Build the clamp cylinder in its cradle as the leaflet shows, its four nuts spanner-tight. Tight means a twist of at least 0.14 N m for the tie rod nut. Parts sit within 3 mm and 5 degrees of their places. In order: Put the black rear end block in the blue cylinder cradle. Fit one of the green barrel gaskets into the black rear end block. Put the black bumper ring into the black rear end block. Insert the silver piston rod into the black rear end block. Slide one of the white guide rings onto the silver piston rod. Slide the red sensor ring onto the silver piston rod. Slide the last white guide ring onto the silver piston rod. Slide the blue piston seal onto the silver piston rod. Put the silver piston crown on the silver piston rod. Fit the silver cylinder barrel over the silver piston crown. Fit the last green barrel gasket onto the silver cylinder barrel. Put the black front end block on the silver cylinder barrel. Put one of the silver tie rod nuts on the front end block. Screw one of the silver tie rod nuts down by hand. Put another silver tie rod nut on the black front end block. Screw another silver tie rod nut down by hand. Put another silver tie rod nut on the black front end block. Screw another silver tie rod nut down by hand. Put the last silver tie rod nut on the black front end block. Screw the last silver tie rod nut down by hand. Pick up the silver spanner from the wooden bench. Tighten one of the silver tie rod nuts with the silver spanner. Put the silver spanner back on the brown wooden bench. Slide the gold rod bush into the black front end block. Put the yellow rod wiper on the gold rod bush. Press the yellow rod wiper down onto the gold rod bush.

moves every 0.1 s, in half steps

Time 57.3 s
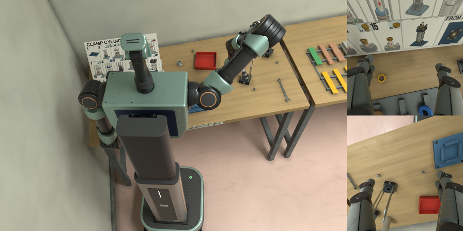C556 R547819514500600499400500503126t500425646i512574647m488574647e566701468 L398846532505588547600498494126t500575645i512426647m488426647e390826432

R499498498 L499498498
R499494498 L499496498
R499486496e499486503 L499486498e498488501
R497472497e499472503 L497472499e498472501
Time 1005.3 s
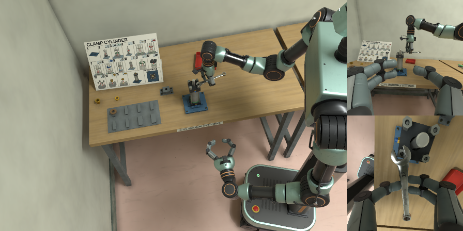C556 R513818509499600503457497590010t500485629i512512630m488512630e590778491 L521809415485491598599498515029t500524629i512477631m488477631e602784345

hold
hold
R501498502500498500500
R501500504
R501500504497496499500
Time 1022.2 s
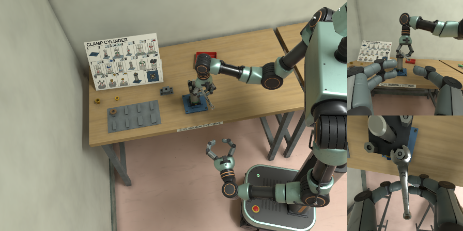C556 R507822492501600499591500542009t500486630i512512630m488512630e585776477 L521809415485491598599498515029t500524629i512477631m488477631e602784345

R502496499501502502500
R501498497501504502500
R499498496500508500500
R497498497500512500500
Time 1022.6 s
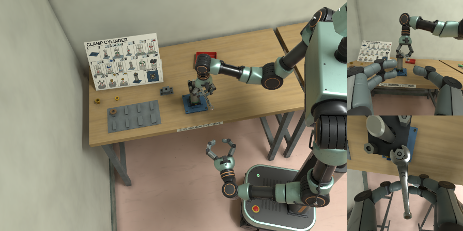C556 R506822491501600499593500538009t500486630i512511630m488512630e585776477 L521809415485491598599498515029t500524629i512477631m488477631e602784345

R496498495500514500500
R496498495500514500500
R495498498500514500500
R497498497500514500500
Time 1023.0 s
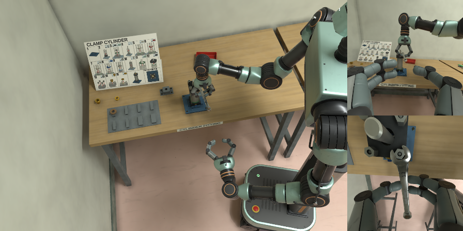C556 R505822491500600499596500528009t500486630i512511630m488512630e584775477 L521809415485491598599498515029t500524629i512477631m488477631e602784345

R497496497500514500500
R497496497500514500500
R495496498500514500500
R495498498501514502500
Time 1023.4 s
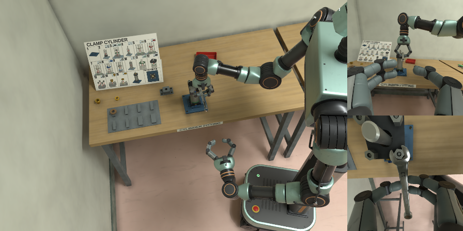C556 R504822491500600499598500518009t500486630i512511630m488512630e583775477 L521809415485491598599498515029t500524629i512477631m488477631e602784345

R494498496501514502500
R497496497500510500500
R499496496500506500500
hold
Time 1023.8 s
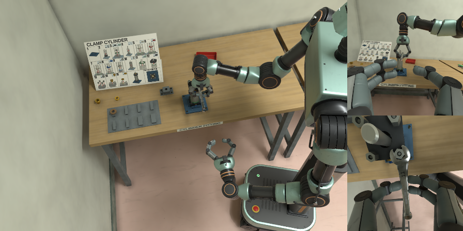C556 R503822490500600499599500512009t500486630i512511630m488512630e582774477 L521809415485491598599498515029t500524629i512477631m488477631e602784345

hold
R502496499
hold
Rm500492496
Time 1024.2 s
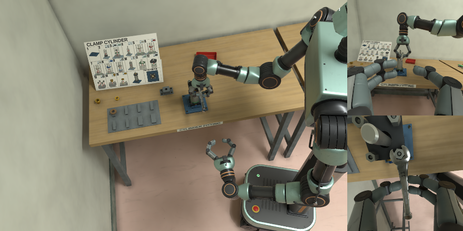C556 R503822490500600499599500512009t500486630i512511630m488512630e582774477 L521809415485491598599498515029t500524629i512477631m488477631e602784345

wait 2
R504498499500498500500
R504498499500496500500
R504498501500492500500
R507498502500490500500
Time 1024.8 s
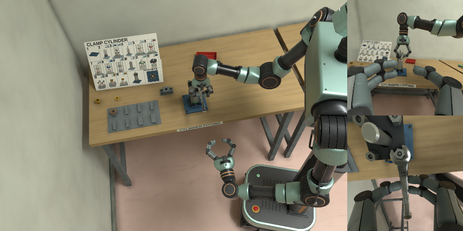C556 R503822490500600499599500515009t500486630i512511630m488512630e582774477 L521809415485491598599498515029t500524629i512477631m488477631e602784345

R507498502502492499500
R504498501502494499500
Ri500492496m500492495
R503498501
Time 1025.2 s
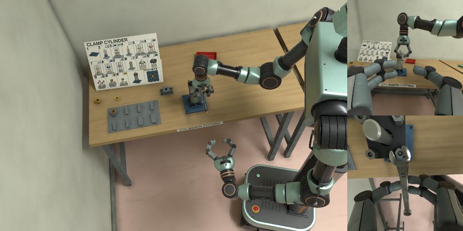C556 R504822490501600499598500519009t500486630i512511630m488512630e582774477 L521809415485491598599498515029t500524629i512477631m488477631e602784345

hold
hold
hold
hold
R503494501
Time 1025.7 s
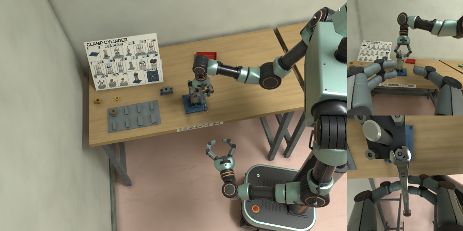C556 R504822491501600499598500519009t500486630i512511630m488511630e582775477 L521809415485491598599498515029t500524629i512477631m488477631e602784345

R503492501
R505490502498494501500
R510492503498488501500
R512494504498480501500
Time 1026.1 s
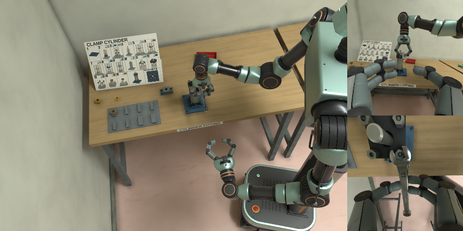C556 R505821491500600499597500523009t500486630i512511630m488511630e583775477 L521809415485491598599498515029t500524629i512477631m488477631e602784345

R515494505498474501500
R517494507498470501500
R519496506497470499500
R517496507497470499500
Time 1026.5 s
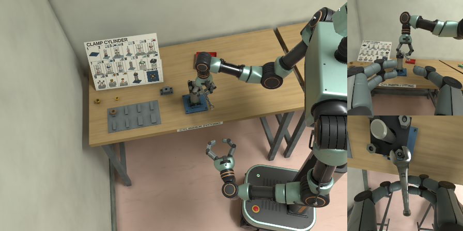C556 R507820492501600497590500543009t500486630i512511630m488511630e585776478 L521809415485491598599498515029t500524629i512477631m488477631e602784345

R513496508497470499500
R513496508497470499500
R514496510497470499500
R514496510497468499500
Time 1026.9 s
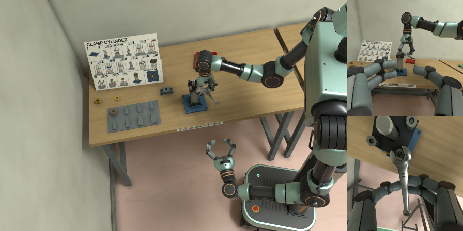C556 R510820493502600496579501561009t500486630i512511630m488511630e586777480 L521809415485491598599498515029t500524629i512477631m488477631e602784345

R512496511499470498500
R512496511499470498500t500510494i500493497
R510496511497470499500
R510498511497470499500
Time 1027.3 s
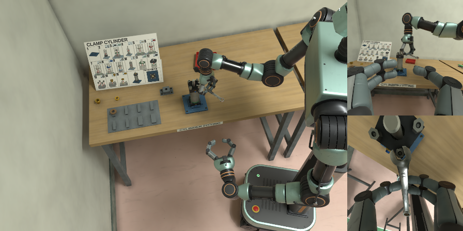C556 R512819495505600495563501577009t500486630i512511630m488511630e587777482 L521809415485491598599498515029t500524629i512477631m488477631e602784345

R509498514499470498500
R509498514499470498500
R509498514499472498500
R508498510499476498500
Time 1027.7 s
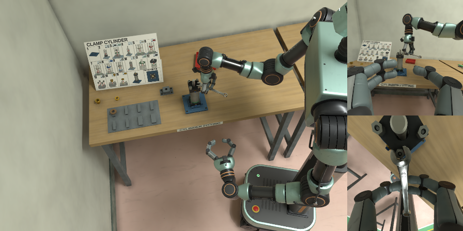C556 R513820498507600496545501589009t500486629i512511630m488511630e587777484 L521809415485491598599498515029t500524629i512477631m488477631e602784345

R505498509499480498500
R505498509499484498500
R505498507500490500500
R503498503500494500500
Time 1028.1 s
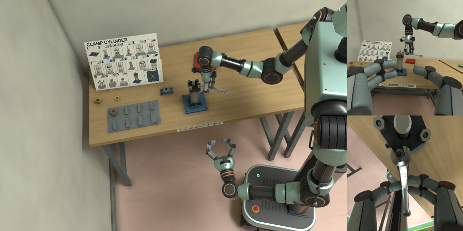C556 R514820499509600496535501594009t500486629i512511630m488511630e587777485 L521809415485491598599498515029t500524629i512477631m488477631e602784345

hold
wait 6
R502498499
R502500499
R504502499
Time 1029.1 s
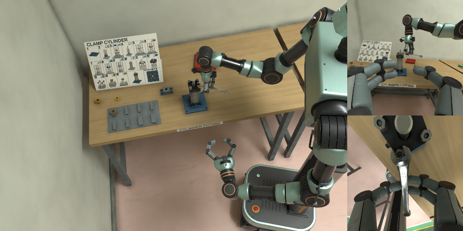C556 R514820499509600496533501594009t500486629i512511630m488511630e587777485 L521809415485491598599498515029t500524629i512477631m488477631e602784345

hold
R502500499
R502498499
hold
hold
R502498499
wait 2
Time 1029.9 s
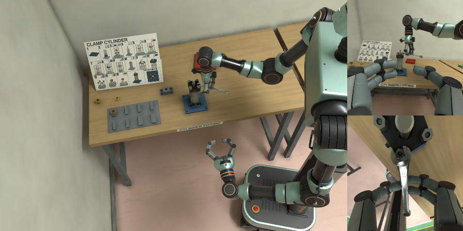C556 R514820499509600496533501594009t500486629i512511630m488511630e587777485 L521809415485491598599498515029t500524629i512477631m488477631e602784345

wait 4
R502498499
R500500500
R500502500
hold
R502500499
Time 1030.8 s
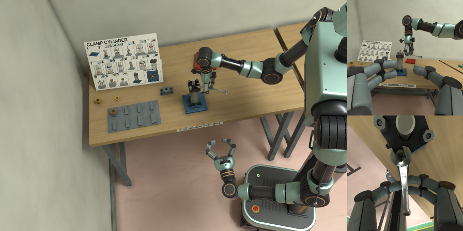C556 R513821499509600496533501594009t500486629i512511630m488511630e586777485 L521809415485491598599498515029t500524629i512477631m488477631e602784345

hold
hold
hold
Ri500493497m500491496
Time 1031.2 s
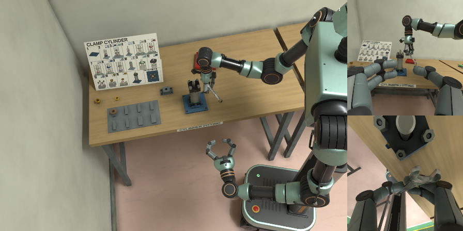C556 R513821499509600496533500594002t500490627i512505627m488512630e586777485 L521809415485491598599498515029t500524629i512477631m488477631e602784345

Rt500506498m500489495
hold
Rt500506498m500487493
hold
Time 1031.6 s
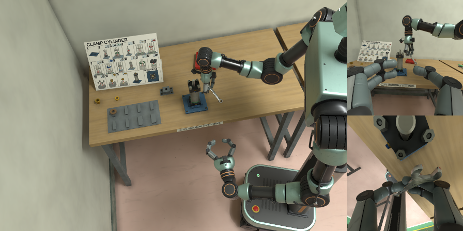C556 R513821499509600496533501594000t500490628i512503627m488512631e586777485 L521809415485491598599498515029t500524629i512477631m488477631e602784345

R504498501
R511500507500498500500t500506498m500489494
R518504515500496500500t500505498i500499500
R524506526499492498500t500504499
